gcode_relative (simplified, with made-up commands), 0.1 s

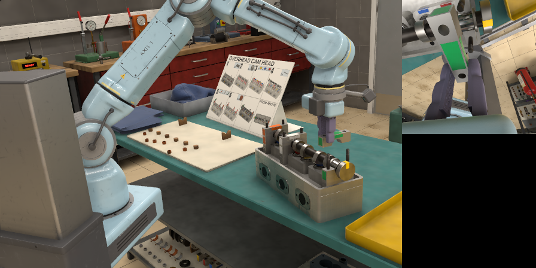R 236 -527 205, 0 1 -100, -73 -68 0, 18. Base. Camera -688 -627 535, 87 39 -32, 38 -92 -9

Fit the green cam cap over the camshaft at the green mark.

G91 G1 X-2.5 Y-2.4 Z-2.5 A0.0 B0.0 C0.0 S0.0
